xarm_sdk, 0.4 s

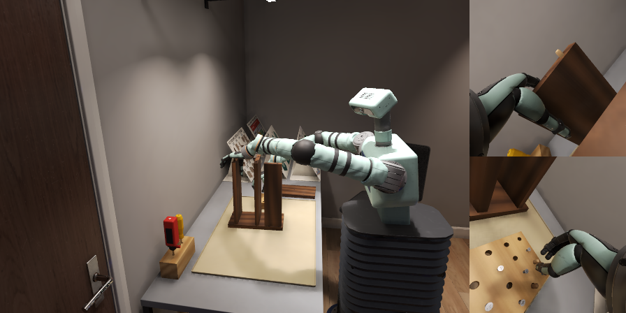R 599 -247 77, 0 0 -100, 97 25 1, 17, tips 13 25 104, 20 54 105, 5 54 105. L 692 4 287, 30 -7 -95, -93 22 -31, 81, tips 13 10 103, 17 -89 104, 4 -90 105. Base. Camera 357 1437 821, 21 -93 -31, -98 -21 -4
right.set_servo_cartesian([599.1, -246.6, 77.3, 179.7, -0.1, 104.6])
right.set_gripper_position(177)
right.move_thumb(13.1, 24.9, 104.5)
right.move_index(19.9, 54.2, 105.4)
right.move_middle(5.2, 54.2, 105.3)
left.set_servo_cartesian([691.8, 3.5, 286.6, -161.9, -0.1, -103.3])
left.set_gripper_position(850)
left.move_thumb(12.6, 10.4, 103.2)
left.move_index(17.5, -89.1, 104.1)
left.move_middle(3.6, -89.5, 105.3)
base.move(0.0, 0.0, 0.0)

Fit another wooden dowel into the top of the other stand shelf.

right.set_servo_cartesian([599.8, -244.6, 64.6, 180.2, -0.1, 104.6])
right.set_gripper_position(180)
right.move_thumb(13.1, 24.7, 104.5)
right.move_index(20.0, 54.2, 105.6)
right.move_middle(5.2, 53.8, 105.4)
left.set_servo_cartesian([692.8, 3.2, 262.3, -162.0, -0.1, -103.3])
left.set_gripper_position(848)
left.move_thumb(12.6, 9.7, 103.5)
left.move_index(17.4, -89.4, 104.7)
left.move_middle(3.6, -89.7, 105.3)
base.move(-0.1, 0.1, 0.0)
